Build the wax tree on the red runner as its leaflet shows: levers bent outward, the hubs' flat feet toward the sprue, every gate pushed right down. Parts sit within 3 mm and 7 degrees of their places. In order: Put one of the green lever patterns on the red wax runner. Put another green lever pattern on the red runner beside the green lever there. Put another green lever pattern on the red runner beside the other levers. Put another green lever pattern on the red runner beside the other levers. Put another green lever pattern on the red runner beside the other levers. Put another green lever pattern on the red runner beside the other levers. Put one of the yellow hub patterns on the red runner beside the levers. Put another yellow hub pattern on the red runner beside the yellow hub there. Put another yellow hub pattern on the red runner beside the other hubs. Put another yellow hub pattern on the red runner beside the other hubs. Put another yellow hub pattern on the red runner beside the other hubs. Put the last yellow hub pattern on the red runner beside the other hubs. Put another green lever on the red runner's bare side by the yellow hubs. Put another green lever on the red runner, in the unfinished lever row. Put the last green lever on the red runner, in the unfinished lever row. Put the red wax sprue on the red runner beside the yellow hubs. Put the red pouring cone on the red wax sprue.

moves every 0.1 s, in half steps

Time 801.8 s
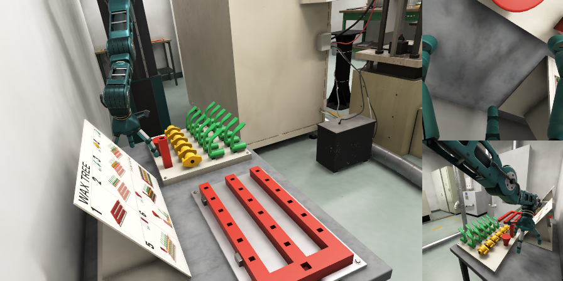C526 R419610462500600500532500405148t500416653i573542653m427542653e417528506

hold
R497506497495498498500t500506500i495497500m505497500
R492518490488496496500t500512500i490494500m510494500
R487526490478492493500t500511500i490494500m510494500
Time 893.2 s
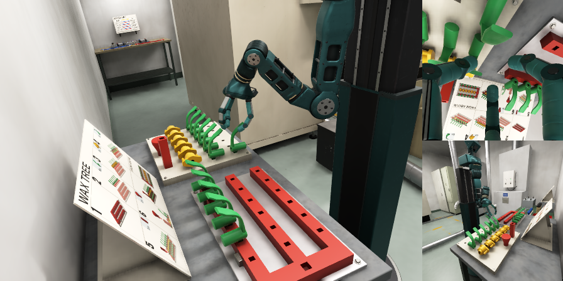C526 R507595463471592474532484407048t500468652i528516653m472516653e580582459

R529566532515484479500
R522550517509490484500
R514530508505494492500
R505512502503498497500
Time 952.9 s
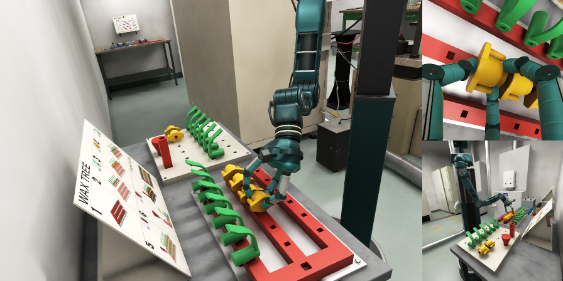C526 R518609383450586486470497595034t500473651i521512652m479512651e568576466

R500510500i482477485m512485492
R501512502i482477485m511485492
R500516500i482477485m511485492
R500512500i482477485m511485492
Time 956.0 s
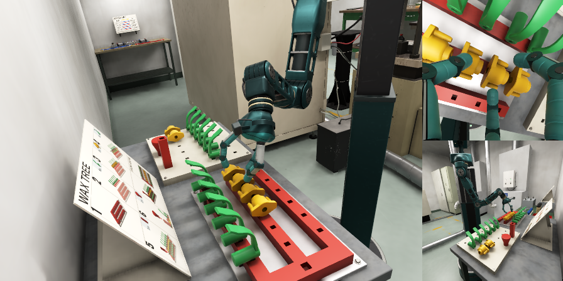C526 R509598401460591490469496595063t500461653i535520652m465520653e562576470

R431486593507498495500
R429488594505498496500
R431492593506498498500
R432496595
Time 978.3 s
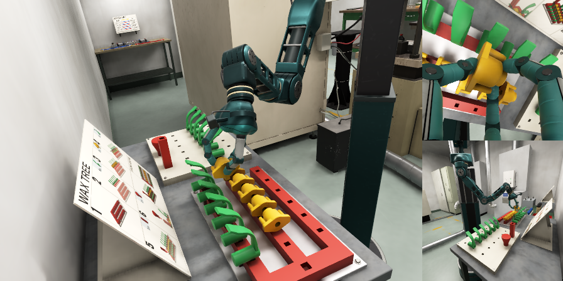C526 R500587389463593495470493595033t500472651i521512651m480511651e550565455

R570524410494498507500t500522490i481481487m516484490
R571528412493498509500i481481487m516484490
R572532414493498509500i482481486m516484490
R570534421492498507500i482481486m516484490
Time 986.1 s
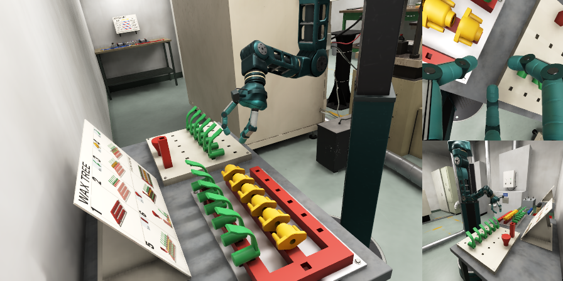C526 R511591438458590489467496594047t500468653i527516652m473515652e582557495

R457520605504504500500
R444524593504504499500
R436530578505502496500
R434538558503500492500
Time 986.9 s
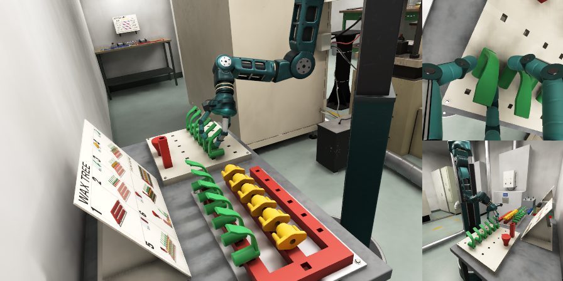C526 R491604462465593492466496594047t500468653i528516652m473516652e571557493

hold
hold
R500502500502500493500
R497506499506500487500
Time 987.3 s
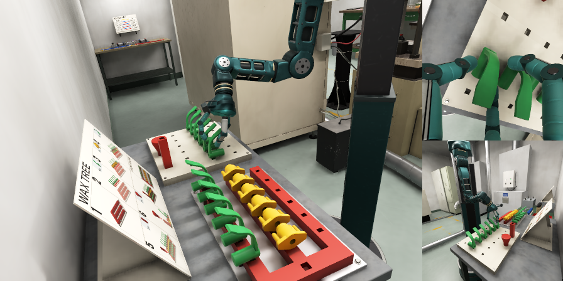C526 R491605462468594493466496594047t500468653i528516652m473516652e570556493

R495508498509500479500
R495512498510500475500
R496514500508500477500
R498520501507500480500
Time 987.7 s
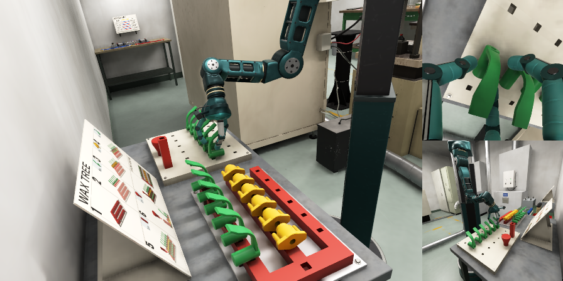C526 R490607462482598499465495594047t500468653i528516652m473516652e560554491

R500528500505500485500
R502534499503500490500
R502536499502500495500
R501530497
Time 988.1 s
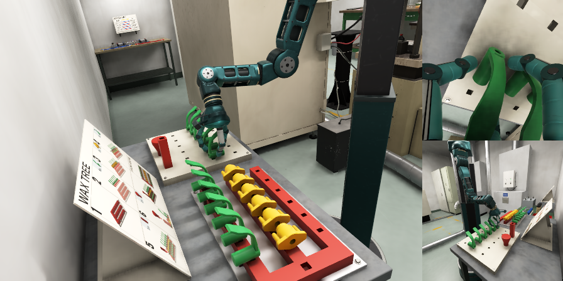C526 R491614462489599501465495594047t500468653i528516652m473516652e556553490

R501518497
hold
hold
hold
Rt500507501i496498501m504498501
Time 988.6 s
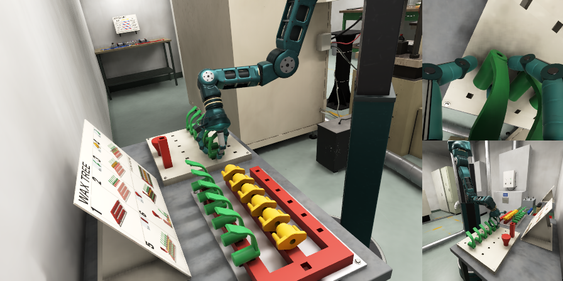C526 R491616462489599501465495594047t500468653i528516652m473516652e556553490

hold
Rt500508500i496498501m504498501
Rt500508499i495497500m505497500
Rt500511498i494497500m505497500
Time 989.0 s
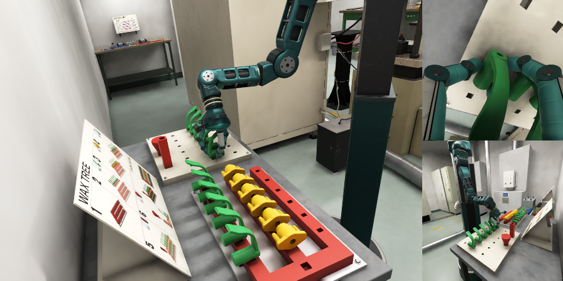C526 R491616462489599501465495594037t500475654i524514654m476514654e556553490

Rt500512497m506497499
Rt500513496i493496499m506496499
Rt500516493
Rt500517493
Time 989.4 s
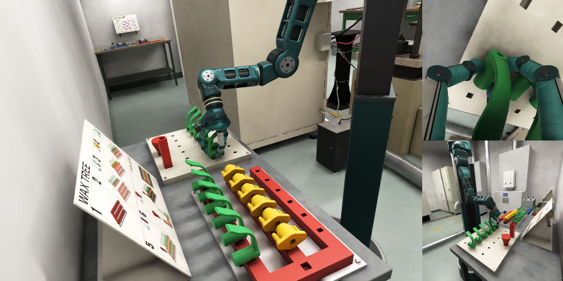C526 R491616462489599501465495594036t500477654i524514655m476514655e556553490

hold
hold
R500490500
R500478500
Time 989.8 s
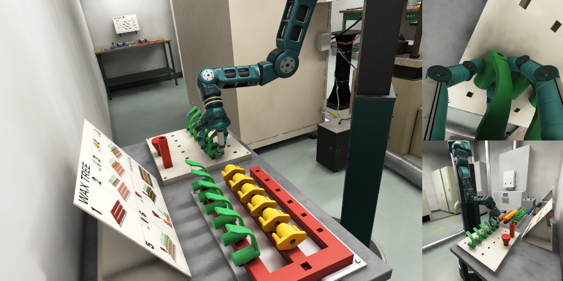C526 R491614462489599501465495594036t500477654i524514655m476514655e556553490

R501468502
R502462499
R513454489
R529450474503500497500
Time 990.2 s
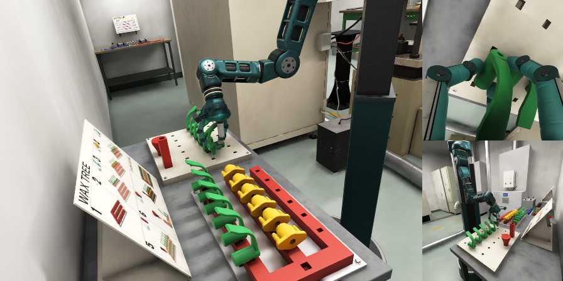C526 R493606461489599501465495594036t500477654i524514655m476514655e557553490

R551454454505500496500
R567464435507500495500
R578474425505500496500
R580484424505502496500
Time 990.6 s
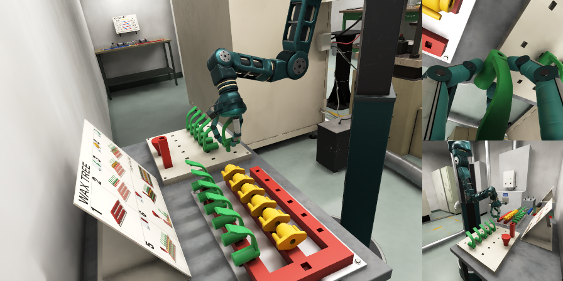C526 R507599447492599506465492593036t500477654i524514655m476514655e563555487

R580496424503502497500
R579506427502500495500
R571520434
R557532448
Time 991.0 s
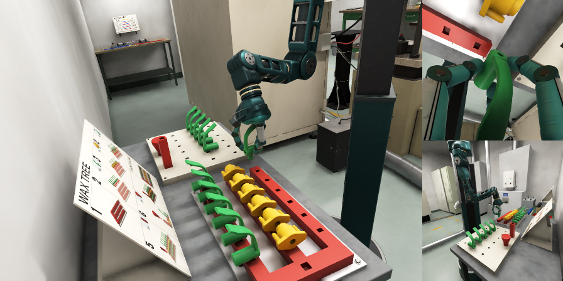C526 R522601433494599508465490593036t500477654i524514655m476514655e569556485

R535538469499500498500
R515532488
R501520497
hold
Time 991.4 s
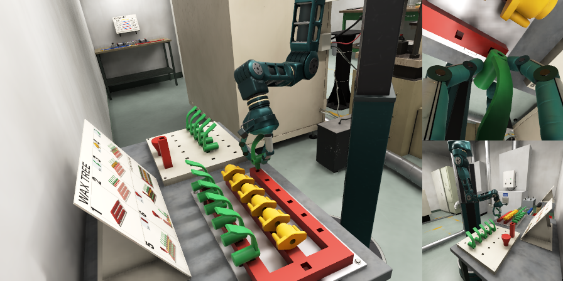C526 R525607430495600508465491593036t500477654i524514655m476514655e571556485

hold
hold
R502500499
R502504499503500501500
R500508500503498503500
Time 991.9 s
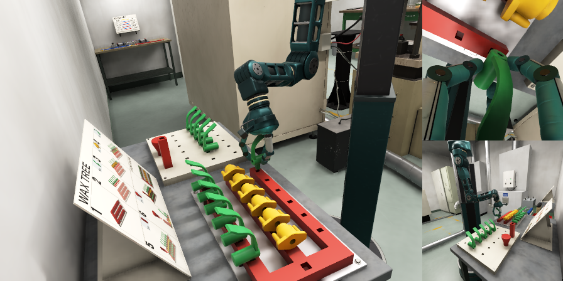C526 R525607430495600508465490593036t500477654i524514655m476514655e571556485

R500510500503498503500
R500512500
R500512500
R500512500
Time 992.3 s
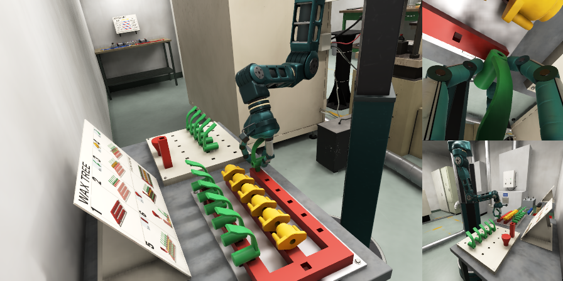C526 R525610430493599510464488593036t500477654i524514655m476514655e572556485

R500510500
R501512502
R501512502
R500510500
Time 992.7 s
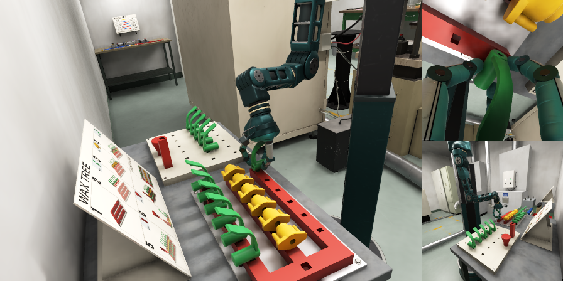C526 R525612430493599510464488593036t500477654i524514655m476514655e572556485

hold
hold
Rt500502499i496498499m504498499
Rt500501500i499500500m501500500
